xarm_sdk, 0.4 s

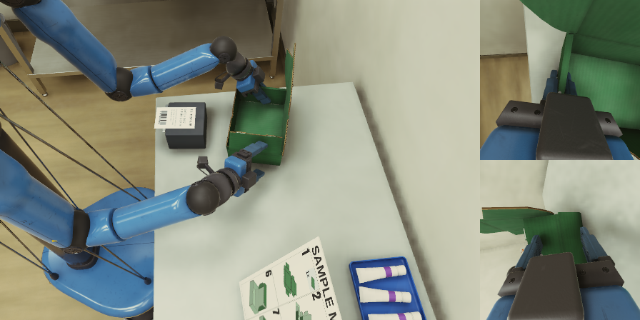R 583 -48 968, 66 63 -40, -10 -46 -88, 76. L 637 217 906, 56 -11 -82, -22 -98 -2, 13. Base. Camera 482 -560 1827, 5 51 -86, 100 -9 0
right.set_servo_cartesian([583.0, -48.0, 968.3, -114.4, -14.0, -40.1])
right.set_gripper_position(691)
left.set_servo_cartesian([637.2, 216.6, 906.2, -178.5, -34.9, -13.6])
left.set_gripper_position(120)
base.move(0.0, 0.0, 0.0)

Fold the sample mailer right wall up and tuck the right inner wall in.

right.set_servo_cartesian([588.9, -18.1, 962.6, -114.5, -14.0, -40.0])
right.set_gripper_position(690)
left.set_servo_cartesian([637.8, 216.2, 903.9, -177.4, -35.1, -13.9])
left.set_gripper_position(0)
